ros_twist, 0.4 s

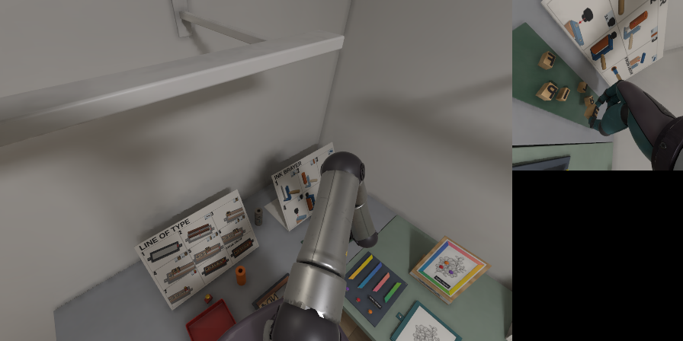R 326 -493 84, -4 -47 -88, 100 -8 0, 12, tips 15 28 124, 15 66 125, 7 45 63, -10 42 56, -22 42 51. Base. Camera 16 115 969, 65 -32 -69, -44 -90 0

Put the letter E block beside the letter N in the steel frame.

twist: {linear: {x: -0.018, y: 0.108, z: 0.035}, angular: {x: 0.01, y: -0.07, z: 1.08}}
gripper: {position: 0.000}
thumb: {thumb_x: 0.000, thumb_y: 0.000, thumb_z: 0.000}
index: {index_x: 0.000, index_y: 0.000, index_z: 0.000}
middle: {middle_x: 0.000, middle_y: 0.000, middle_z: 0.000}
ring: {ring_x: 0.000, ring_y: 0.000, ring_z: 0.000}
little: {little_x: 0.000, little_y: 0.000, little_z: 0.000}
cmd_vel: {linear: {x: 0.000, y: 0.000}, angular: {z: 0.000}}
